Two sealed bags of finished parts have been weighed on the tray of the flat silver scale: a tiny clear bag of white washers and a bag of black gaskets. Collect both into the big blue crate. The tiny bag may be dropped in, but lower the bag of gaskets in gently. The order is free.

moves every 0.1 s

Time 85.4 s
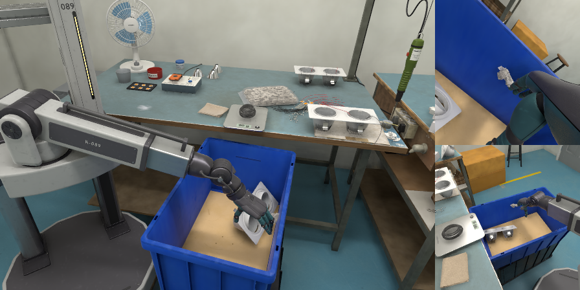C533 R532693434500600499596500474093t515490622i521604619m504605623r487605619l472602598e481635440

hold
hold
Ri501500500
hold
hold
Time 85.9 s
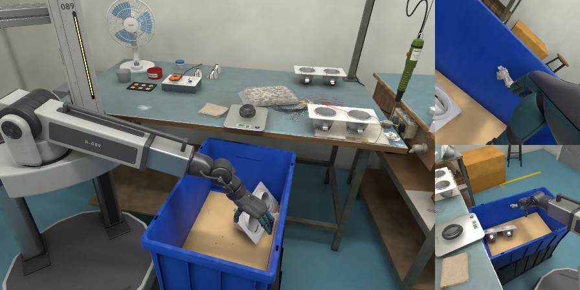C533 R532693434500600499596500474093t515490622i522603619m504605623r487605619l472602598e481635440

hold
R495504496
R489509492
R483514488i499500500
R480517485
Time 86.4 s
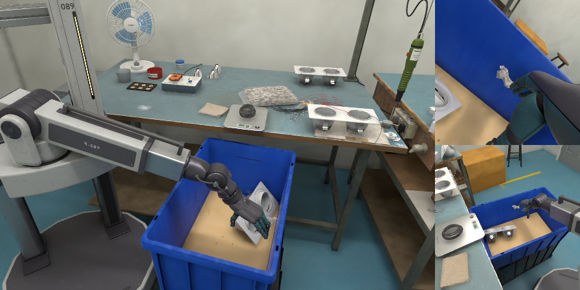C533 R528697431500600499596500474093t515490622i522604619m504605623r487605619l472602598e477638437

R481517485
R483515487
R486511490
R491507492
R496503496
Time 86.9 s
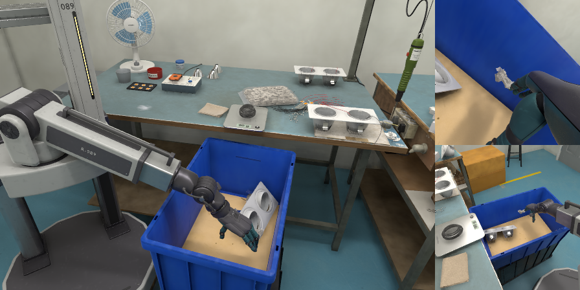C533 R520704425500600499596500474093t515490622i521603619m504605623r487605619l472602598e469644433

R498501499
hold
R500500499
hold
hold
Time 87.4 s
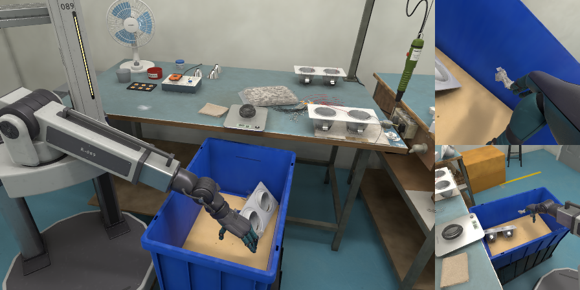C533 R519705425500600499596500474093t515490622i521604619m504605623r487605619l472602598e469644432

hold
hold
hold
hold
hold
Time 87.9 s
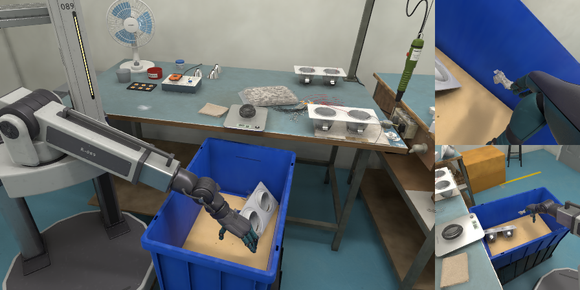C533 R519705425500600499596500474093t515490622i521604619m504605623r487605619l472602598e469644432

hold
hold
hold
hold
hold
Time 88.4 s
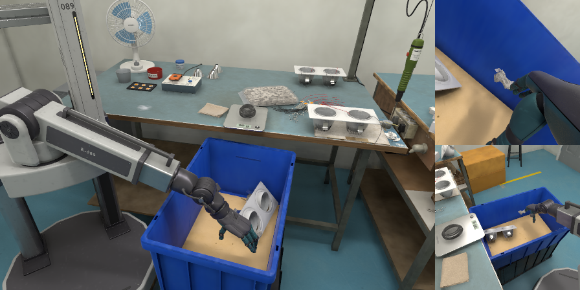C533 R519705425500600499596500474093t515490622i521604619m504605623r487605619l472602598e469644432

hold
hold
hold
hold
hold
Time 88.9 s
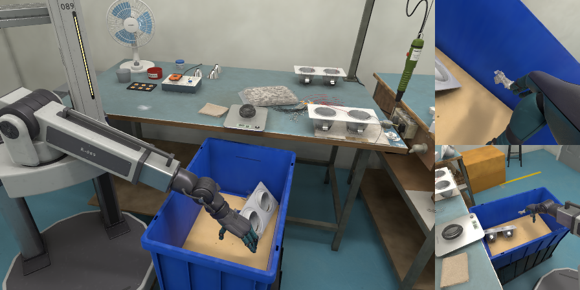C533 R519705425500600499596500474093t515490622i521604619m504605623r487605619l472602598e469644432

hold
hold
hold
hold
hold
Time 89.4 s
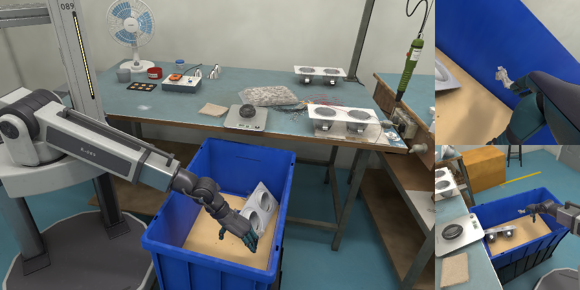C533 R519705425500600499596500474093t515490622i521604619m504605623r487605619l472602598e469644432

hold
hold
hold
hold
hold
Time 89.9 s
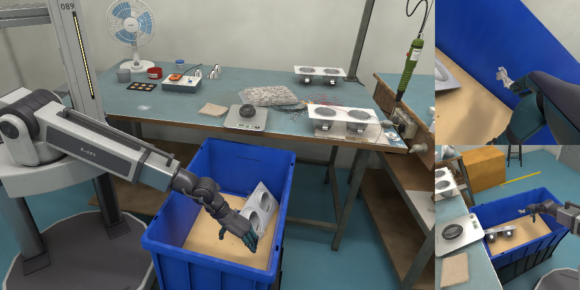C533 R519705425500600499596500474093t515490622i521604619m504605623r487605619l472602598e469644432

hold
hold
hold
hold
hold
